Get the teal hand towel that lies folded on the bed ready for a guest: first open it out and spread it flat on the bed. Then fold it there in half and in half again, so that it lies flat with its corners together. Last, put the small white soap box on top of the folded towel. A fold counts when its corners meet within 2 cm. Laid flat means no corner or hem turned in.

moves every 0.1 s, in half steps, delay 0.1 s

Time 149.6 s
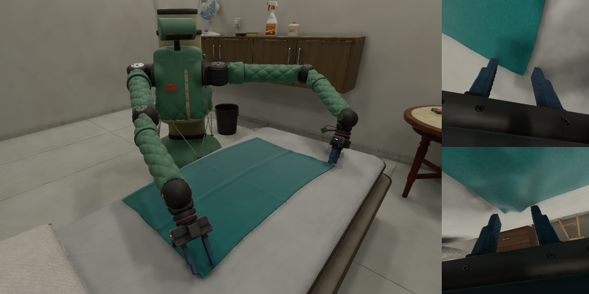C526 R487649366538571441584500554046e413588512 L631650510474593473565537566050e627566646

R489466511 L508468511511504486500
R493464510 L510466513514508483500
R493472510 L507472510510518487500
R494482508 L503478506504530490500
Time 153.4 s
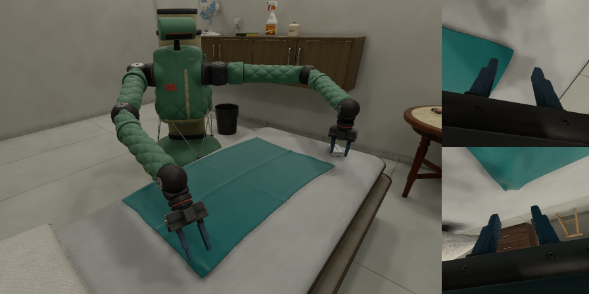C526 R484638369538571441584500554046e393583506 L635636508499600499580500440050e627565634

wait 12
R499498501 L493500501500500500496
R500502500 L487506501
R500508500497500500500 L483512503500502500500
R501512499 L480516506
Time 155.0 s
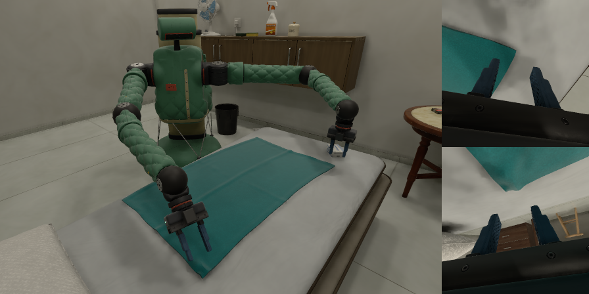C526 R485639368538571441584500554046e395583507 L634638508499600499580500440046e627565634

R500516497 L479522507500504500500
R500518500499500499500 L480528506
R497522503 L483530503500502500500
R497524506 L489530500500502500500
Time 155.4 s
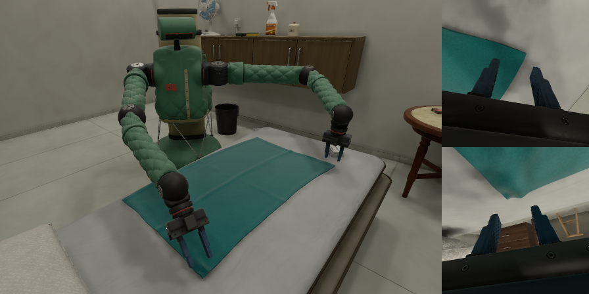C526 R485644367538570440584500554046e400586508 L629644509499600500579500438046e627566634

R499524507 L496530501
R496522507 L499526501
R496514507 L500518503
R494506506 L499512501
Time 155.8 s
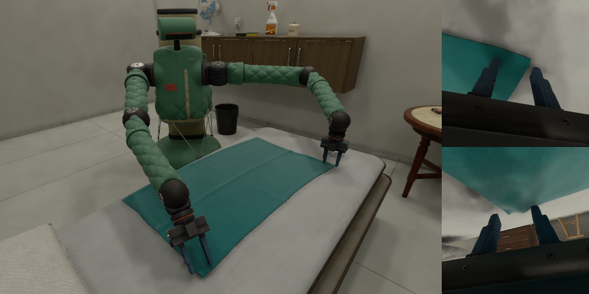C526 R485650367538570440584500554046e403589509 L629651509499600500578501438046e627567633

R497500508 L500504500
hold
R496496507 L499498501
hold
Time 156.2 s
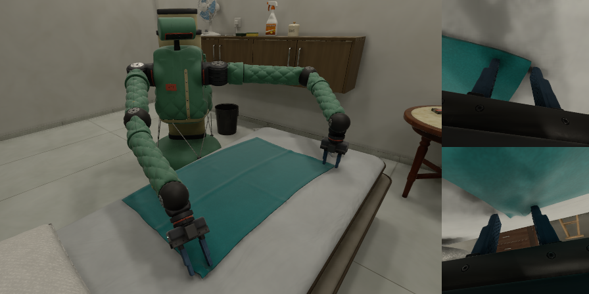C526 R485651367538570440584500554046e404590510 L629652509499600500578501438047e627567633

hold
R497496508500500500497 L500496500499500499497
hold
L499498501
R496496507500500500497
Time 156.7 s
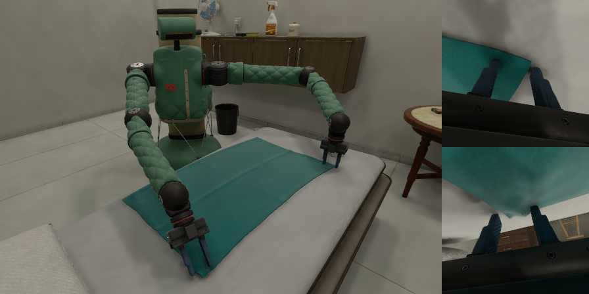C526 R485651367539570440584500554043e405590510 L629652509499600499578500438047e627567633

hold
R496496507499500501497
L500498500500500500497
R494494506500500500497
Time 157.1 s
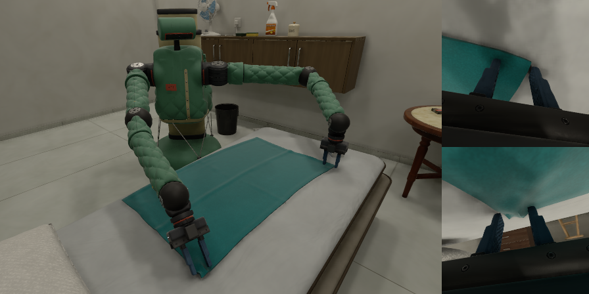C526 R485651367539570440584500554038e405590510 L629652509499600499578500438044e627568633

L500498500500500500497
R494496508500502500497
L499496501499500499497
R496494507499500501497
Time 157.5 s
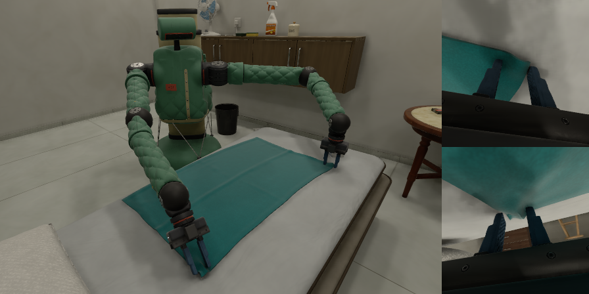C526 R485651367539570440584500554032e406590510 L629653509498600500578501438039e627568633

L500498500499500499497
R496496507500500500497
L500496500500500500497
R496496507499500499497
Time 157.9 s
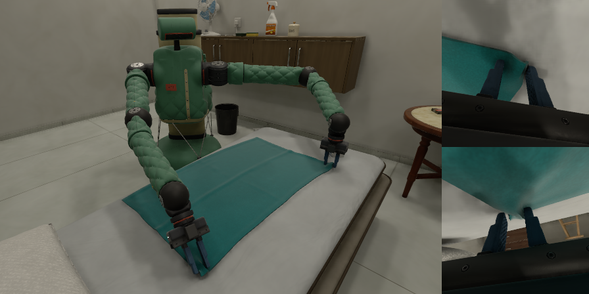C526 R485651367538570440584500554027e406590510 L629652509499600499578500438033e627568633

L500498500499500499497
R494496508499500501497
L499498501500500500497
R496496507500500500497
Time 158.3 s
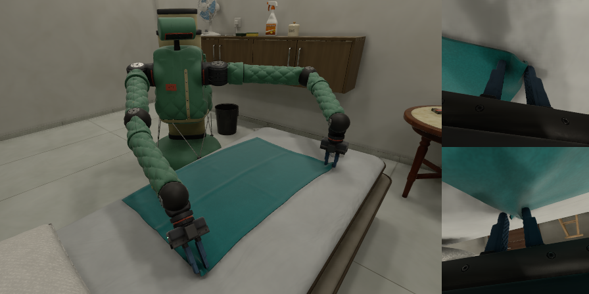C526 R485651367539570440584500554021e404590510 L629652509499600499578500438028e627568633

L500498500500500497497
R499494507500500500497
L500496500500500500497
R499496507499500501497
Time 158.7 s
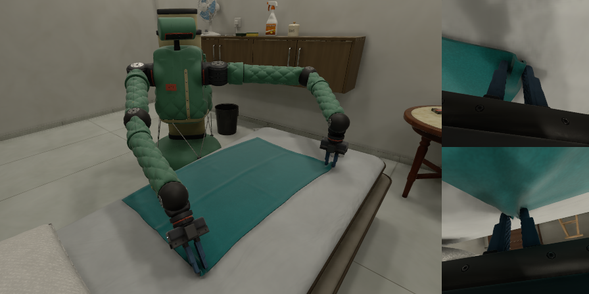C526 R485651367539570440584500554016e404590510 L629653509500600500578500438023e627568633

L500498500499500499497
R496494507500502500497
L500498500500500500497
R496496507500500500497
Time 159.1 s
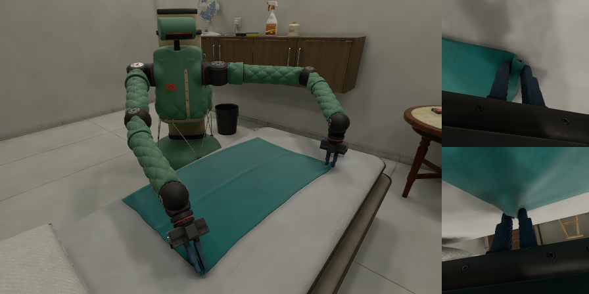C526 R485651367539570440584500554011e405590510 L629652509500600500578500438018e627568633

L500496500499500499497
hold
L499498501500500500497
R496496507500500500497
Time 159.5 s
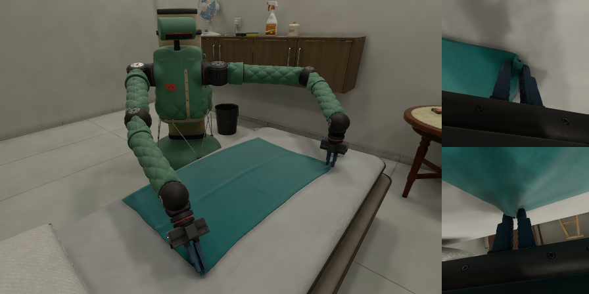C526 R485651367539570440584500554009e405590510 L629652509499600500578500438014e627568633

R496496507500500500507 L500498500499500499497
R496494507499500501507
hold
L500498500500500500500
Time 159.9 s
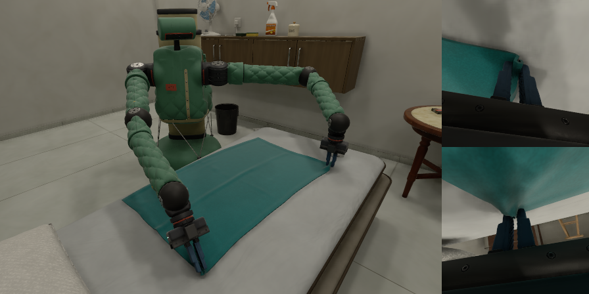C526 R485651367539570440584500554008e405590510 L629653509499600499578500438012e627568633

hold
hold
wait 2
R496496507500502500490 L499496501499500499494
L499496501499500499494
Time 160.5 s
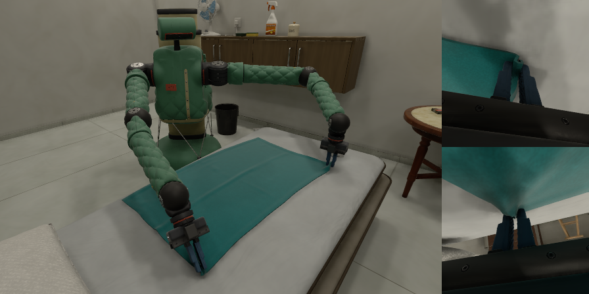C526 R485651367538570440584500554008e405590510 L629653509499600500578501438012e627568633

L500498500500500500494
L500498500500500500495
L500498500500500500495
L500498500499500499495
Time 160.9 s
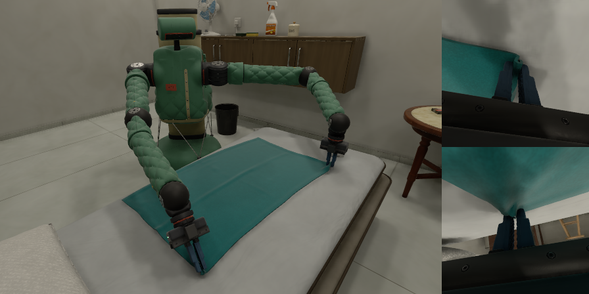C526 R485651367538570440584500554007e405590510 L629652509499600500578501438010e627568633

hold
hold
L500498500500500500500
hold
hold
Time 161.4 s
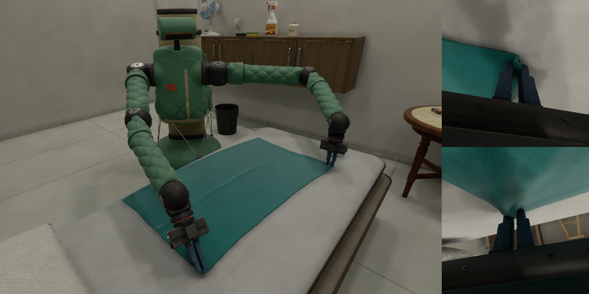C526 R485651367538570440584500554007e405590510 L629653509499600500578500438010e627568633

R494488508499498501500 L500492503
R493480510499496504500 L499486507497500500500
R493472513500492506500 L494476508496500501500
R494462517500490508500 L490468510496500504500
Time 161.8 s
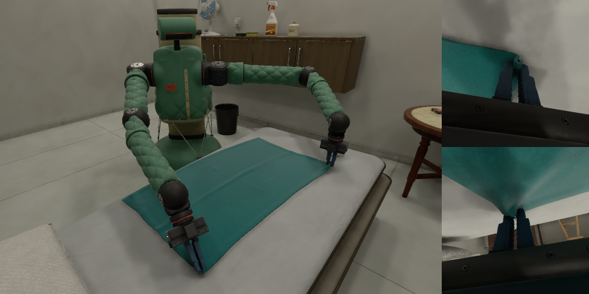C526 R484650367538571440584502555007e402589509 L629652510499600499578500438010e627567634

R487456518500488511500 L487460513494500506500
R486454520500486514500 L487454516493500507500
R483454523500482517500e482474493 L487452521493500507500
R484452527501480518500 L484452521494500506500
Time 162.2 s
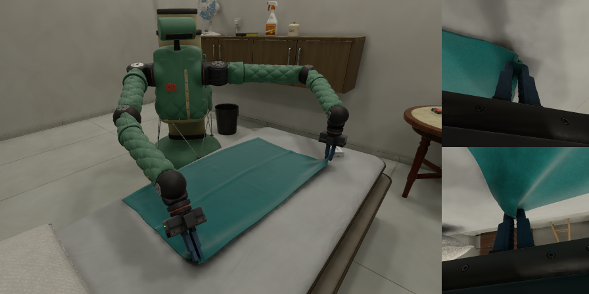C526 R482642370537574443578509562007e393585507 L626644512495600495578500438010e627565640

R483450528503476517500 L484452524496500504500
R483454525503474517500 L482456524497502506500
R483460525501472516500 L482456524
R480462528503472514500 L480456525497500503500
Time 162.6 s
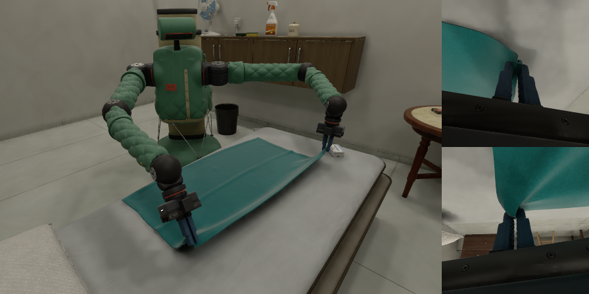C526 R479633375536579450565517574007e385578504 L623635517491599491578501437010e627563648

R479462527503472514500 L479458524
R479462527501472516500 L477460525499500501500
R477464525501470516500 L477462525497502503500
R476466527503472514500e499480496 L479464527
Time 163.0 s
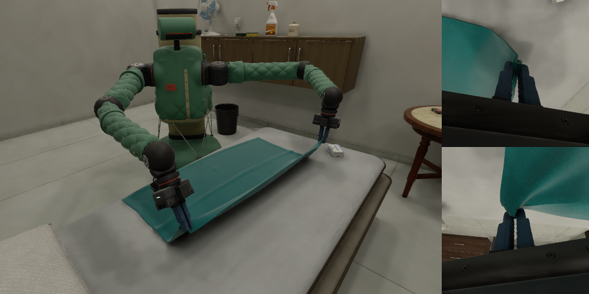C526 R475625381536584459546523586007e378574503 L618626522490599489578501437010e627562654

R476466527503472514500 L479468527499502501500e501504516
R475466528501472516500 L480470525497500503500
R476474530503472514500 L479474524
R473474530504470513500 L476478527499500501500
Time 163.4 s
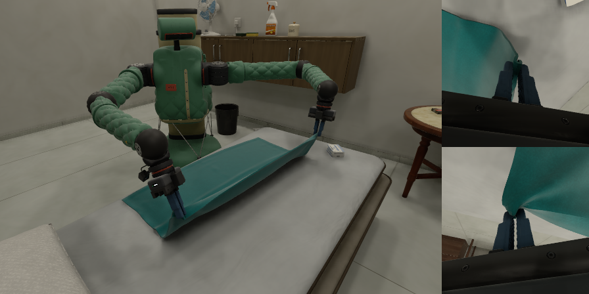C526 R471619386535588467527525593007e372569503 L614621527489599488577501436010e626561661

R475476528506470508500 L475480528497502500500
R473478530506470506500 L475480528
R470478533506468506500 L475478531499500499500
R472480531507468504500 L477478531499500499500
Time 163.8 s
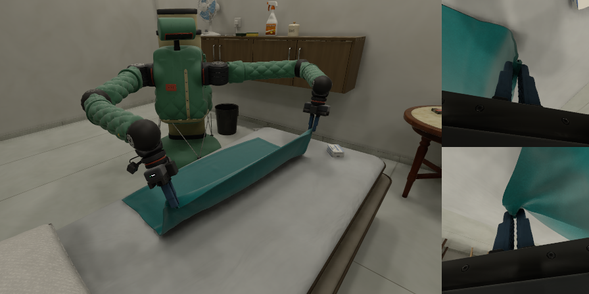C526 R465614393534591478501523597007e366567503 L608616533488598485577500436010e625561667

R469480531507468504500e494496500 L475480531
R466482531504468504500 L472482531496500499500e496504521
R466482531504470504500 L472484531
R466486531506470506500 L473486533499502499500
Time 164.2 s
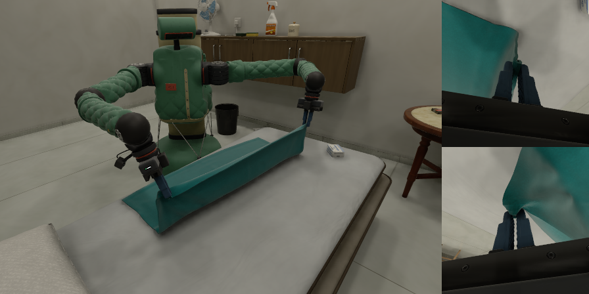C526 R459610400535593490478519596007e360566503 L603612540489598483577498436010e624560674

R469486531506470506500 L473486533499502499500
R473488530506472506500 L473488530
R475492525504476504500 L479490527499500499500
R476494521504480504500 L483494523499500499500
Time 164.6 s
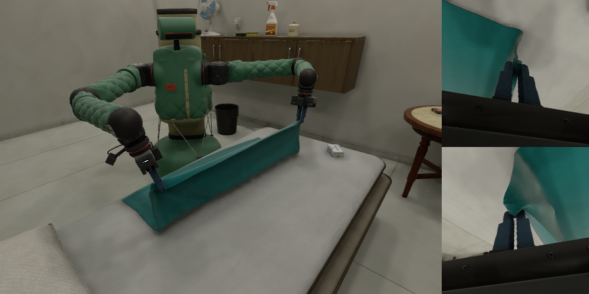C526 R454608405533594499460514590007e356565504 L597610545489598482576496435010e622560681

R479496516503486503500 L487494516
R484496510501490501500 L492494511
R490496504501494501500 L496496507
hold
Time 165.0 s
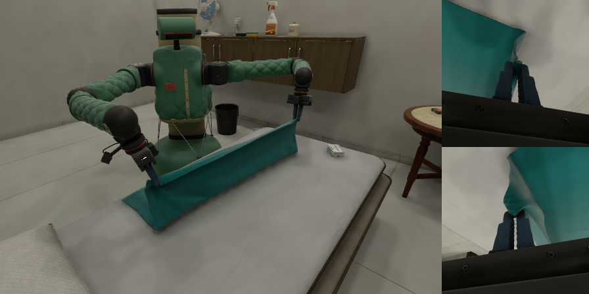C526 R449607410530595506448511584006e353566504 L593609549490598481576495435010e622560684

hold
L503496503
hold
hold
R499498499
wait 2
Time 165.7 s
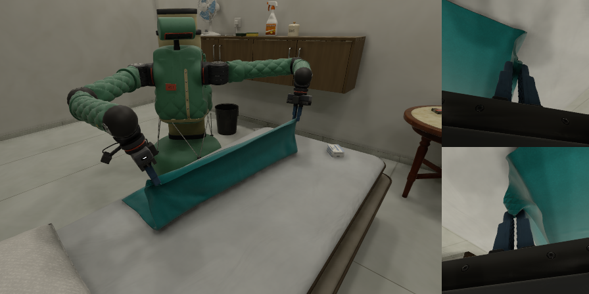C526 R449607410530595507447510584006e353566504 L593609550490598481576495435010e621560684

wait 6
Re511494500 L501498501
Re513494499 Le504494493
R496498499 Le503486494
Re516496499 Le501476493
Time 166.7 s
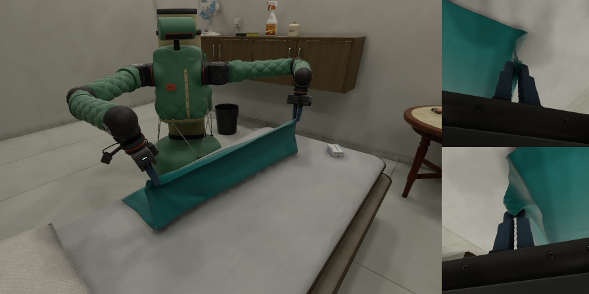C526 R449607410530595507447510584006e353564504 L593610550490598481576495435010e621560684

Re516494499 Le501476493
Re516490499 Le501472493
Re514490500 Le501470493
Re516490499 Le503468492
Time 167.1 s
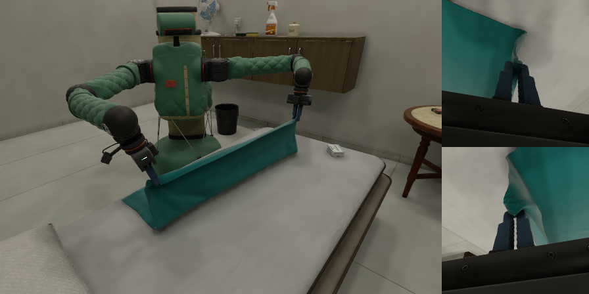C526 R449607410530595507447510584006e353562504 L593609550490598481576495435010e621554684

Re516486499 Le503462492
Re516488499 Le504464490
Re517490500 Le503466489
Re517486500 Le503458489
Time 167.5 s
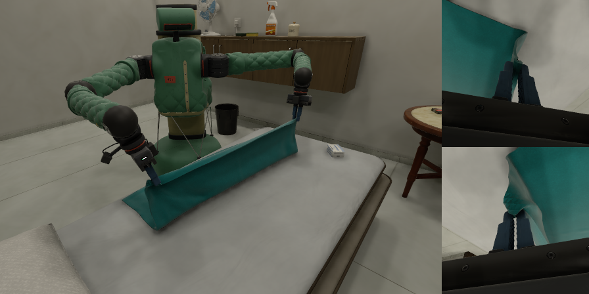C526 R449607410530595507447510584006e353558504 L593609550490598481576496435010e621547684

Re517484500 Le504458487
Re517486500 Le504462487
Re520488500 Le503464486
Re520486500 Le504462484
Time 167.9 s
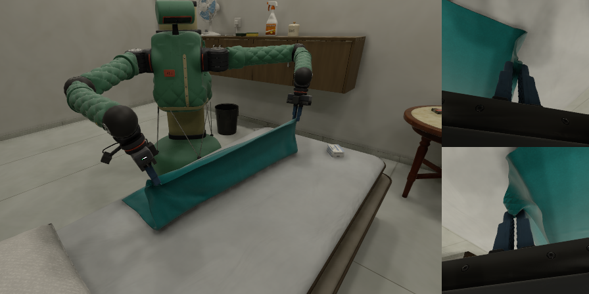C526 R449607410530595507447510584006e353554505 L593609550490598481576495435010e622538683

Re520484500 Le506460483
Re520484500 Le506460483
Re521486501 Le504462482
Re521484501 Le506460480
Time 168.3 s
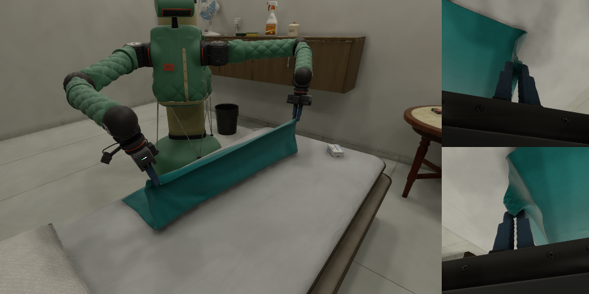C526 R449608410530595507447510584006e353550505 L593609550490598481576496435010e622529682

Re523482500 Le506458477
Re523486500 Le506464480
Re524490501 Le506470480
Re524486501 Le504466479
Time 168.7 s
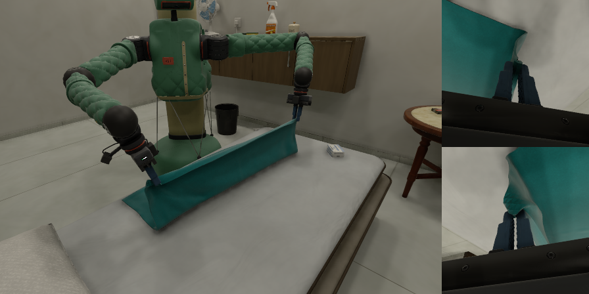C526 R449607410530595507447510584006e354545505 L593609550490598481576496435010e623520679

Re524482501 Le506464477
R496498499e524486501 Le504470479
Re524492501 Le504478482
hold
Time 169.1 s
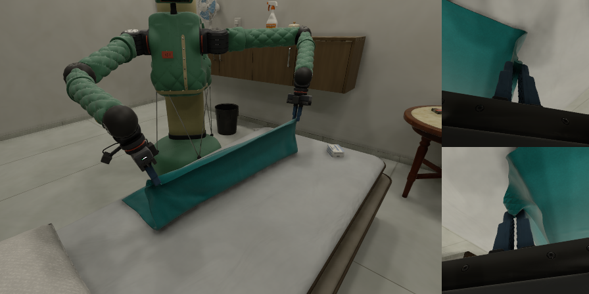C526 R450607410530595507447510584006e356541506 L593609550490598481576495435010e623513677

R496496499e520498500 L500496503e503490486
Re520498500 Le503490486
L501494501
hold
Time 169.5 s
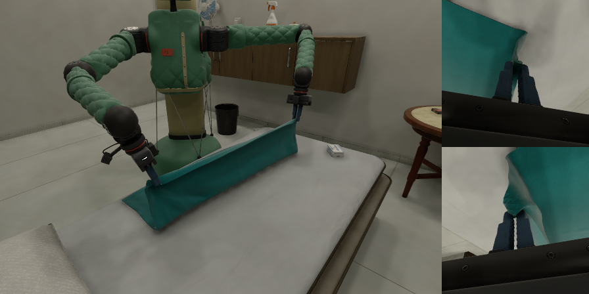C526 R450608410530595507447510584006e356540506 L593609550490598481576495435010e624510676

hold
hold
hold
R492496503499496499500 L499498507499500499500
R486496508499494499500 L493498513497500497500
